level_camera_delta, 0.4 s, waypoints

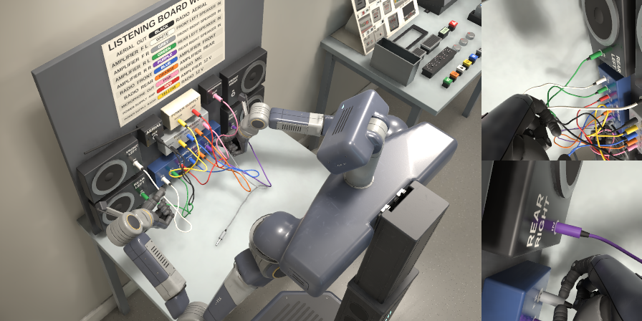R -50 1471 1214, -85 50 -16, 41 82 41, 0, tips 19 38 105, 21 61 108, 6 44 70, -10 40 62, -21 39 56. L -190 1283 878, 47 5 88, 7 -100 2, 13, tips 17 -27 106, 17 -67 108, 6 -44 74, -10 -40 66, -22 -39 60. Base. Camera 1571, 2 79 62, 100 -2 0

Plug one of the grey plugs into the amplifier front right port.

R499499501500500500500t500510494i500487493m500500495r500500496l500501497 L500500500500500500501t500500500i500500500m500500499r500500500l500500500 B500500500
